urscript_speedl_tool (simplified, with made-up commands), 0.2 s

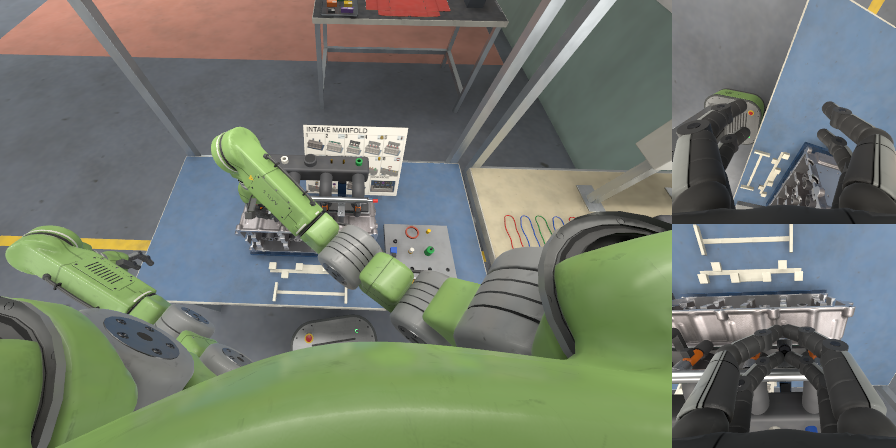R -197 614 354, 0 100 3, -100 0 4, 0, tips 18 -7 146, 18 6 146, -18 8 147, -18 -7 147. L -553 685 162, 1 100 0, -32 0 95, 84, tips 18 50 146, 18 -50 147, -18 -50 147, -18 50 147. Base. Camera 922, 0 89 45, 100 0 0

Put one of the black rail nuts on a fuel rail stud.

right: speedl(in_tool([0.000, 0.000, 0.000, 0.00, 0.00, 0.00]), a=5)
right: rq_move(254)
right: set_thumb([0.000, -0.008, 0.002])
right: set_index([0.000, 0.010, 0.002])
right: set_middle([0.000, 0.013, 0.005])
right: set_ring([0.000, -0.010, 0.002])
left: speedl(in_tool([0.000, 0.000, 0.000, 0.00, 0.00, 0.00]), a=5)
left: rq_move(84)
left: set_thumb([0.000, 0.000, 0.000])
left: set_index([0.000, 0.000, 0.000])
left: set_middle([0.000, 0.000, 0.000])
left: set_ring([0.000, 0.000, 0.000])
set_base([0.000, 0.000, 0.00])
